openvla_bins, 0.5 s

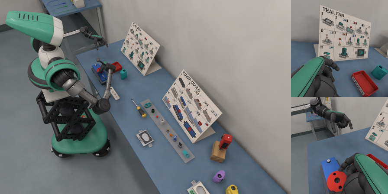R -380 -231 1683, -65 39 66, 17 -77 62, 34, tips 15 12 124, 15 76 125, 6 45 62, -10 42 56, -22 42 51. L -386 -445 1798, 36 93 -1, -89 34 -29, 51, tips 16 -1 125, 15 -92 126, 6 -43 74, -10 -40 66, -21 -39 59. Base. Camera 1237, 1 -63 -77

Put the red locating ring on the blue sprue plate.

128 130 131 128 128 128 50 128 128 128 128 128 128 128 128 128 128 128 128 128 128 128 128 128 128 128 128 128 137 128 128 128 128 128 128 128 128 128 128 128 128 128 128 128 128 128 128
